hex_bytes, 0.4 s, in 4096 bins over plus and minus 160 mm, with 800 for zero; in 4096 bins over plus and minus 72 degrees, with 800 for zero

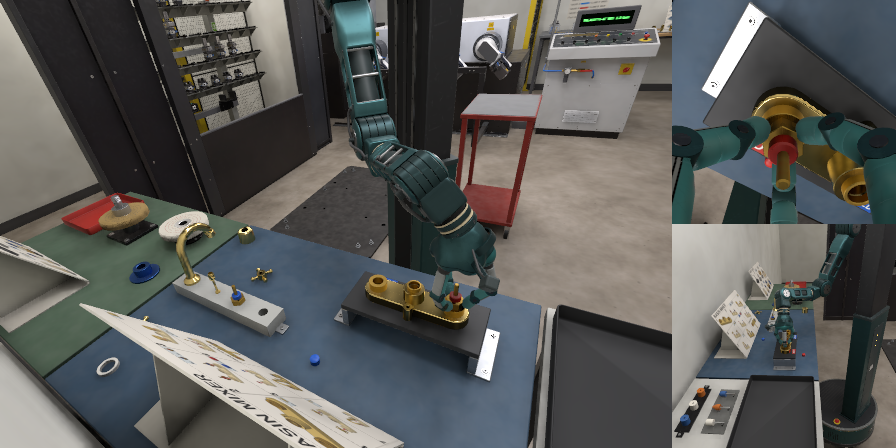R 168 452 422, 0 100 0, -91 0 42, 23, tips 0 -20 151, 16 9 151, -18 10 152. Base. Camera 568, -6 54 84, 99 10 0

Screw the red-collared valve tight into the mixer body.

8008008007F87F981CF1F8008327E07CB7E57D48357DF7E0800800800
